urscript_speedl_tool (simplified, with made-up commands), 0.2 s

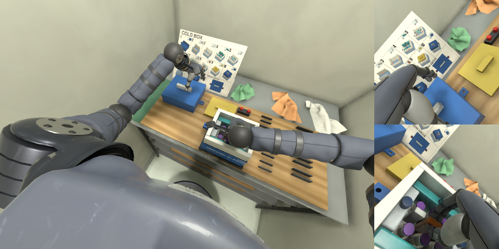R 206 566 280, 6 100 3, 42 -5 90, 8, tips 16 35 124, 24 59 125, 7 58 125, -10 42 56, -22 42 51. L 39 482 519, 0 100 0, -73 0 -69, 96, tips 15 12 123, 24 -106 124, 6 -107 125, -10 -40 66, -21 -39 60. Base. Camera 684, 0 87 50, 100 0 0

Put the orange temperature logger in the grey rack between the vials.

right: speedl(in_tool([-0.002, -0.009, 0.016, -0.04, 0.06, 0.01]), a=5)
right: rq_move(255)
right: set_thumb([0.000, 0.000, 0.000])
right: set_index([0.000, 0.000, 0.000])
right: set_middle([0.000, 0.000, 0.000])
right: set_ring([0.000, 0.000, 0.000])
right: set_little([0.000, 0.000, 0.000])
left: speedl(in_tool([0.000, 0.000, 0.000, 0.00, 0.00, 0.00]), a=5)
left: rq_move(0)
left: set_thumb([0.000, 0.000, 0.000])
left: set_index([0.000, 0.000, 0.000])
left: set_middle([0.000, 0.000, 0.000])
left: set_ring([0.000, 0.000, 0.000])
left: set_little([0.000, 0.000, 0.000])
set_base([0.000, 0.000, 0.00])
